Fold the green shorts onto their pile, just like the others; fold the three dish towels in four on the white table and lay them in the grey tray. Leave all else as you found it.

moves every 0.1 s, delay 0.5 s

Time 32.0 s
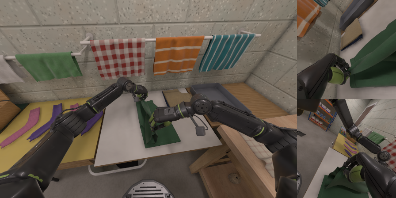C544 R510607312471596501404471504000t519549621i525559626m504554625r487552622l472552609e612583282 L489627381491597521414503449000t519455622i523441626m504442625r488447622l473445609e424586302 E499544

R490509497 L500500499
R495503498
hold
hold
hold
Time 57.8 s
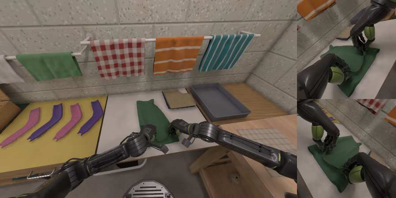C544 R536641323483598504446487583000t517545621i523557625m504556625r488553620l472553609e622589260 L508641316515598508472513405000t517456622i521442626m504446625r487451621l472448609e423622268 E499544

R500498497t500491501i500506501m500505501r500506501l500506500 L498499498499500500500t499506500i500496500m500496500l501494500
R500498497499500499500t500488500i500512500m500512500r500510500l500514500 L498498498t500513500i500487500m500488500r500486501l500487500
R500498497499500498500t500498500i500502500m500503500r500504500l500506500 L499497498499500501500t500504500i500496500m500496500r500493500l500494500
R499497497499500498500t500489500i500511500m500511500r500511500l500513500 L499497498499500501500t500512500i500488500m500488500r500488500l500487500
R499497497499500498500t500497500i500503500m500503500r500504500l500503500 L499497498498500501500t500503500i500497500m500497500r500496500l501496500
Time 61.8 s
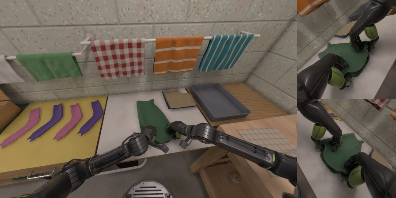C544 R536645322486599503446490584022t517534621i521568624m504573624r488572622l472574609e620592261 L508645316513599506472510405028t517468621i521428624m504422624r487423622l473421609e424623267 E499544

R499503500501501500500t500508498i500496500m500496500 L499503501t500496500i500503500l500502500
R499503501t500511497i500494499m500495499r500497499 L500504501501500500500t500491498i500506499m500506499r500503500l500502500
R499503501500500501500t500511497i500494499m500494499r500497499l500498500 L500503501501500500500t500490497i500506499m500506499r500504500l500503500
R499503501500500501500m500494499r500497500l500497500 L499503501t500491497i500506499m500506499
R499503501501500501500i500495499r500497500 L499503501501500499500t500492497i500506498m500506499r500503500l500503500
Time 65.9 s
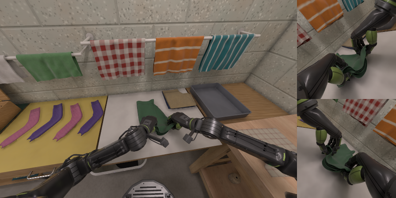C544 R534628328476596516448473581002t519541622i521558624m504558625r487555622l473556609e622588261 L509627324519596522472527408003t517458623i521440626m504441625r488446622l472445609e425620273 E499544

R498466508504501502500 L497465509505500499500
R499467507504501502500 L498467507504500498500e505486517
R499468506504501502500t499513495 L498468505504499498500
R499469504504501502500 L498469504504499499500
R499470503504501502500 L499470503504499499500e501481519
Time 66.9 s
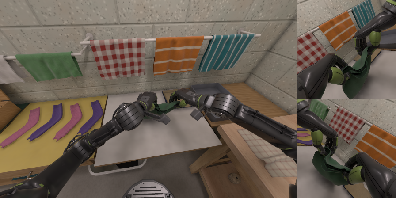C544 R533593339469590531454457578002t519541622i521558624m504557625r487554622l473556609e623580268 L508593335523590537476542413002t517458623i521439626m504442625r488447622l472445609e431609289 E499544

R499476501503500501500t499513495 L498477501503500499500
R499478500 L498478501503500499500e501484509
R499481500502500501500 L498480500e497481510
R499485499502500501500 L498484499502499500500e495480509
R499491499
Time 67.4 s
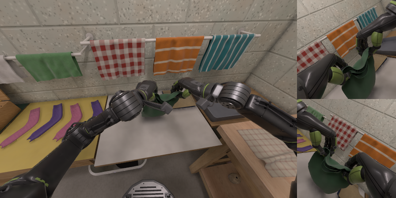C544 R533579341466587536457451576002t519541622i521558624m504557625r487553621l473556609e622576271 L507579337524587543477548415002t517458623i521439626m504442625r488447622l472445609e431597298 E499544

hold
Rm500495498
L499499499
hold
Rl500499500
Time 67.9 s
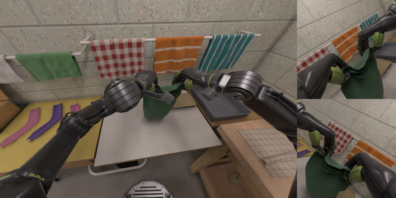C544 R533568342464585539458448574002t519541622i521558625m504557625r487553621l473556609e622573274 L507568338525585547478552417002t517457622i521439626m504442625r488447622l472445609e429587304 E499544

R498499498
hold
R499499498
hold
hold
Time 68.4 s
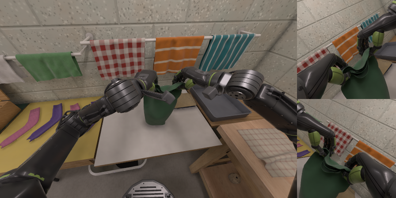C544 R533568342464585540458448574002t519541623i521558625m504557625r487553621l473556609e622573274 L507568338524585547478552417002t517457622i521439626m504442625r488447622l472445609e429586304 E499544

hold
hold
hold
hold
hold
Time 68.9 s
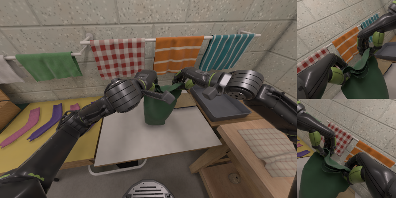C544 R533568342464585540458448574002t519541623i521558625m504557625r487553621l473555609e622573274 L507568338524585547478552417002t517457622i521439626m504442625r488447622l472445609e429586304 E499544

hold
hold
hold
hold
hold
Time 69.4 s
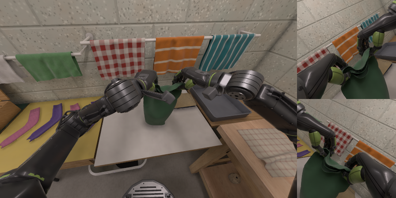C544 R533568342464585540458448574002t519541623i521558625m504557625r487553621l473555609e622573274 L507568338524585547478552417002t517457622i521439626m504442625r488447622l472445609e429586304 E499544

hold
hold
hold
E489503
E464508
E430516
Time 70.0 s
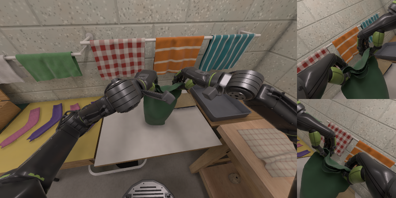C544 R533568342464585540458448574002t519541623i521558625m504557625r487553621l473555609e622573274 L507568338524585547478552417002t517457622i521439626m504442625r488447622l472445609e429586304 E499544

E398523
E376528
E370530
E381527
E407521
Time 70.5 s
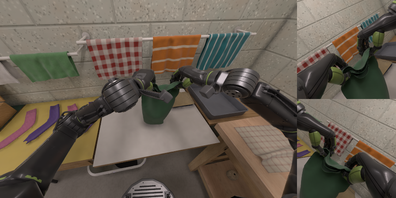C544 R528568343462585538455448572002t519541623i521558625m504557625r487553621l473555609e619573279 L502568338522585548482552417002t517457622i521439626m504442625r488447622l472445609e426586301 E496545

E443513
R500499498
hold
hold
hold
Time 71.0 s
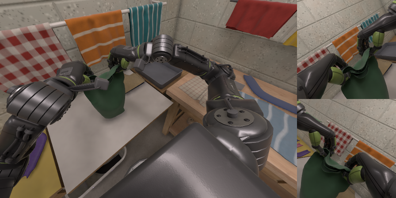C552 R458565340448585510422448533002t519541623i521558625m504557625r487553621l473555609e570570340 L440565322491585552533552421002t517457622i521439626m504442625r488447622l472445609e399584247 E461552

hold
hold
E502499
E518496
E547489
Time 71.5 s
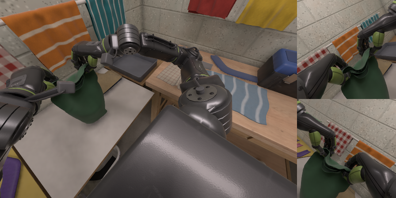C555 R438564331447585499417448517002t519541623i521558625m504557625r487553621l473555609e548570352 L424564309481585550547552429002t517457622i521439626m504442625r488447622l472445609e398583228 E450555

E582481
E609474
E620471
E613473
E589479
E555487
hold
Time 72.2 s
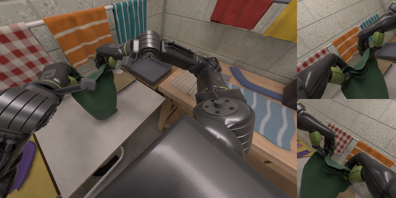C552 R461565341448585511422448535002t519541623i521558625m504557625r487553621l473555609e572570339 L442565323492585552531552421002t517457622i521439626m504442625r488447622l472445609e399584249 E462552

hold
hold
hold
hold
hold
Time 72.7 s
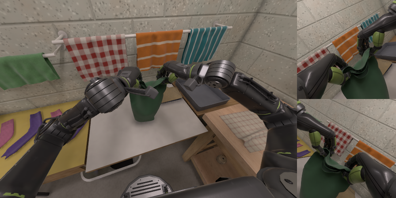C545 R517567345459585534448448568002t519541623i521558625m504557625r487553621l473555609e615573290 L492568338518585550490552415002t517457622i521439626m504442625r488447622l472445609e420586294 E491545

R501494495500500499500 L501494495e501493503
R503490491499500499500 L503490491499500500500e502486507
R505487489499500498500 L505487489498500500500e503479510
R506488488498500498500 L507486488497500500500e503475511
R507489488498500498500 L508487487497499500500e503473511
R508491487498500498500e507488493 L508490486497499500500e505474509
R510494486497500497500 L509494486497499500500e507477507
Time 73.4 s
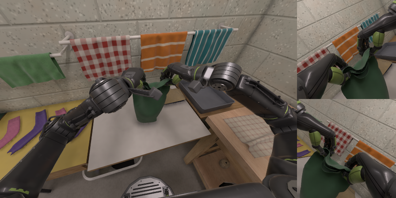C545 R520567344460585535449448569002t519541623i521558625m504557625r487553621l473555609e616572288 L495567338519585550488552415002t517457622i521439626m504442625r488447622l472445609e421585296 E492545

R511496486497500497500 L511497485497500500500e507478506
R511498486497499497500 L512498485496500500500e509478506
R512499486497499497500 L513498486496499500500e511476506
R513498487497499498500 L514498487496499500500t501486494e513476505
R513498488497500498500 L514498487496500501500e511478505
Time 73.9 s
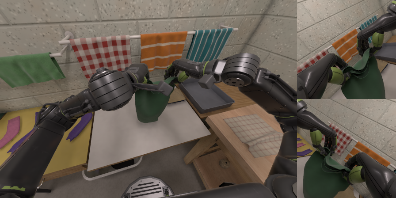C545 R524562339463587532448452570002t519541623i521558625m504557625r487553621l473555609e619567286 L499561332518587546489548413002t517457622i521439626m504442625r488447622l472445609e423572301 E492545

R513499488496500497500t499514494e508492485 L513498487496500501500e513479504
R512498489497499497500e508491484 L512498488496500500500e512479502
R512497491498499498500 L512497489496500500500e511482502
R510500491497499498500 L510500491e511487501
L506499494498500500500e509492500
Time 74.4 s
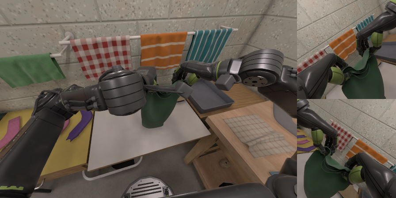C545 R531562332467591527445459572002t519541623i521558624m504557625r487553621l473555609e624562278 L506562325517590540490542410002t517458623i521439626m504442625r488447622l472445609e428560304 E492545

R501498498
L498498499500500500500
hold
hold
hold
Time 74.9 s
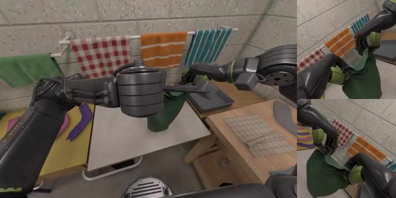C545 R538561327471593521442465574002t519541623i521558624m504557625r487553621l473555609e628557270 L513561319516593533489535407002t517458623i521439626m504442625r488447622l472445609e434550306 E492545

hold
L500498498
hold
hold
hold
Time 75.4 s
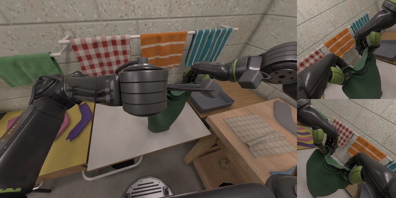C545 R538561326471593521442466574002t519541623i521558624m504557625r487553621l473555609e628557269 L513561319516593533490534407003t517458623i521439626m504442625r488447622l472445609e435549305 E492545

B500499500
B503492499
L499499498 B507480497
B512468495
R506501502 B515459494
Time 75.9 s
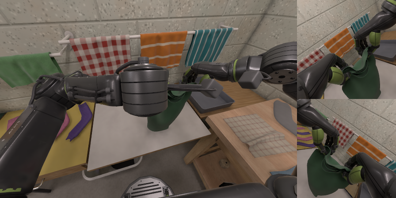C545 R538561326471593521442466574002t519541623i521558624m504557625r487553621l473555609e628557269 L514560319516593533490535407002t517458623i521439626m504442625r488447622l472445609e435549306 E492545

B517453494
B517451494
B516454494
B514462494
B510472496
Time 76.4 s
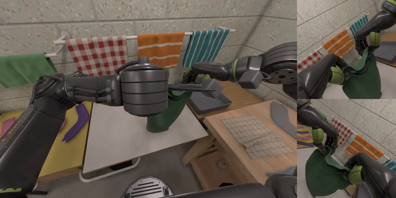C544 R539560327472594521442466574001t518541622i521558624m504557625r487553621l473555609e631557270 L514560319517593533490535407002t517458623i521439626m504442625r488447622l472445609e438549307 E492545

B505485498
hold
hold
hold
hold
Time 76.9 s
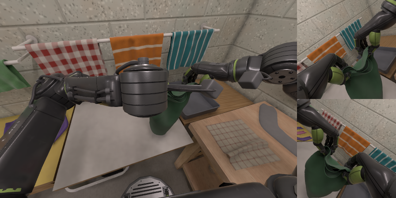C545 R538561326471593520443466574001t518541622i521558624m504557625r487553621l473555609e626557269 L513561318516593533489534407002t517458623i521439626m504442625r488447622l472445609e433549305 E492545

hold
hold
hold
hold
hold
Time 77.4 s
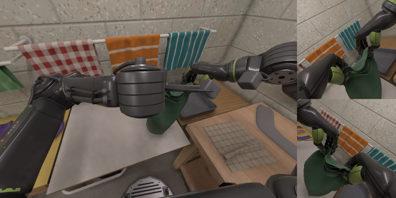C545 R538560326471593521442466574001t518541622i521558624m504557625r487553621l473555609e629557270 L513560318517593533490535407002t517458623i521439626m504442625r488447622l472445609e435549306 E492545

hold
hold
hold
hold
hold
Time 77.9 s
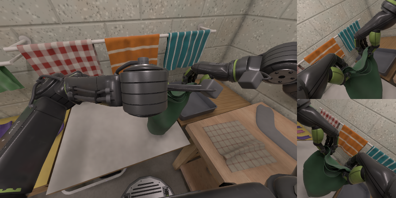C545 R538561326471593521442466574001t518541622i521558624m504557625r487553621l473555609e628557269 L513560318516593533490535407002t517458623i521439626m504442625r488447622l472445609e435549305 E492545

hold
hold
hold
hold
hold
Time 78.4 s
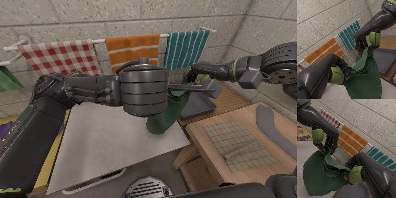C545 R538561326471593521442466574001t518541622i521558624m504557625r487553621l473555609e628557269 L513560318516593533490534407002t517458623i521439626m504442625r488447622l472445609e435549306 E492545

R502501495 L502501495e504497500
R504503492 L505504492500499500500e507492500
R505505492 L506505492e507492500
R505506494 L505506494500499500500e505493500
R504508496 L502509497500499500500e502496500
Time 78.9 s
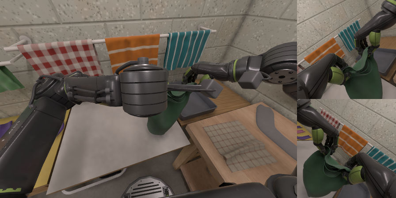C545 R538561326471593521442466574001t518541622i521558624m504557625r487553621l473555609e628557269 L513560318516593533490535407002t517458623i521439626m504442625r488447622l472445609e435549306 E492545

R501510499 L500511499500499500500e499497500
R498512505500501501500 L498513505501499500500e493493499
R495515511501501501500 L496514511502499500500e488490498
R494517517502501501500 L494516517503499500500e484488497
R493518521503501502500 L492518522503499500500e484489496
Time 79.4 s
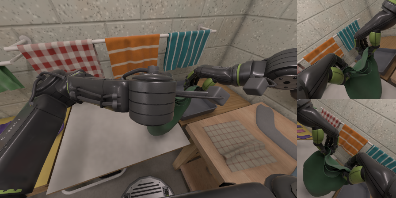C545 R541563324471593521442466574001t518541622i521558624m504557625r487553621l473555609e630554262 L516563316516593533491534407002t517458623i521439626m504442625r488447622l472445609e437546306 E492545

R493519523503501502500 L492518523503499499500e486496497
R493519522503501502500 L493518521503499499500
R493519520503501502500 L493519520503499500500i500513495
R493518519503501502500 L493519520504499500500
R493519520503501502500 L492519520504499500500e492519500
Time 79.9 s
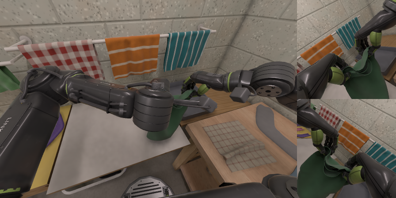C545 R540571328470593522443464574001t518541622i521558624m504557625r487553621l473555609e630555262 L515571321515592535492537407002t517458623i521439626m504442625r488447622l472445609e433542305 E492545

R493519520503501501500 L492519520503499499500e492519499
R493519519503501501500e492518512 L492519519503500499500e492517499
R493517519503500502500 L492518519504500500500
R493517519503500502500 L493517518504499500500
R493519518503501501500 L493519518503499500500
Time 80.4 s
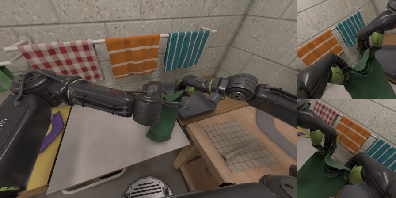C545 R537582341467590527446458573001t518541622i521558624m504557625r487553621l473555609e628563269 L512582333514590541494542409002t517458623i522440626m504442625r488447622l472445609e427545304 E492545

R494516517503501501500 L494516517503499500500
R494515516503500502500 L493515516503500500500
R494515515 L494514515503500499500e498507499
R494514515502501501500 L494514515503499499500
R495512514502501501500 L495512513
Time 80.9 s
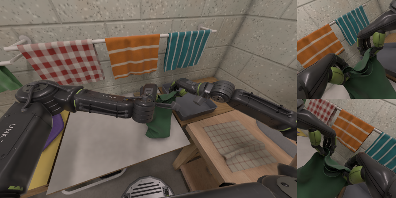C545 R533592352464588531448453571001t518541622i521558624m504557625r487553621l473555609e624572275 L508592345514588546495547412002t517458623i522439626m504442625r488447622l472445609e423554303 E492545

R496510511502500501500t499513495 L495510511502500500500
R497506506 L496506506
hold
hold
Ri499490497r500499500
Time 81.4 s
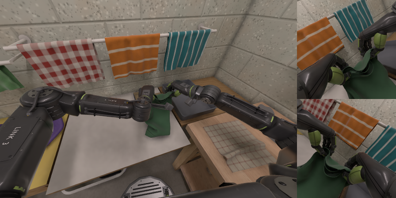C545 R530601362462586535450449570001t518541622i521558624m504557625r487553621l473555609e619580279 L506601354514585551497552414002t517457622i522439626m504442626r488447622l472445609e422559302 E492545

hold
hold
R499498499t499514494m501495498
hold
R499498499
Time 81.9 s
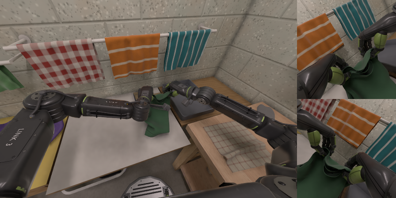C545 R529604365461585536450448569001t518541623i521558625m504557625r487553621l473555609e617582281 L504604357514584552497553415002t517457622i522439626m504442626r488447622l472445609e421561302 E492545

Rm500495498
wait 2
R497503505501500501500l500499500 L497503506501500500500
R495507511502501501500 L495507512502499500500
R493511515502501501500 L493511516502499500500
R493512517503501501500 L493512517502499500500e501507499
R493513517503501501500 L492513518503499500500e503505500
R493514517503501501500 L493513518
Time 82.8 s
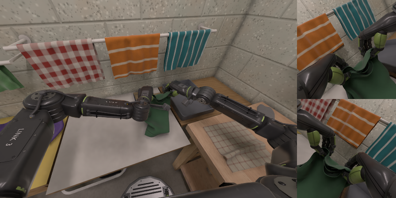C545 R529604365461585536450448569001t518541623i520558625m504556625r487553621l473555609e617582281 L504604357514584552497553415002t517457622i522439626m504442626r488447622l472445609e421561302 E492545

R493515517502501501500 L493515518502499500500
R493514517502501501500 L493514517503499500500
R493515515502501501500 L493515516503499501500
R494515515502501501500 L493515516
R494515514502501501500 L494515514502499500500
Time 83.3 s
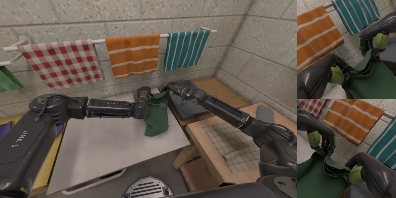C545 R526611375460582540452443567001t518541623i520558625m504556625r487553621l472554609e611588285 L501612367513582556498556417002t517457622i522439626m504441626r488447622l472445609e422565302 E492545

R494514513502501500500 L494515513502499500500e508509500
R495514511502501500500 L495514512502499500500
R495513510 L495512511502499500500
R495513508501501501500 L495512509
R497511507 L496512508501499501500
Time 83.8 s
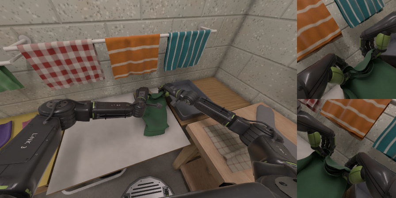C545 R523619383459580543454441566001t518541623i520558625m504556625r487553621l472554609e604592290 L498619376511580558498559419002t517457622i522439626m504441626r488447622l472445609e424571301 E492545

R497510506 L497510506
R498507505 L497508504
R498504502 L497504502
hold
hold
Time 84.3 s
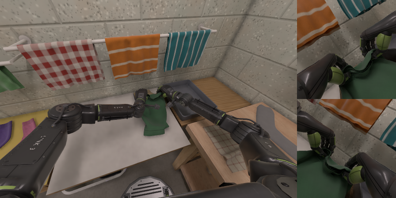C545 R521628390458578546456438565001t518541623i520558625m504556625r487553621l472554609e598595294 L496628384510579561500561421002t517457622i522439626m504441626r488447622l472445609e427576301 E492545

hold
hold
hold
L499499500
hold
hold
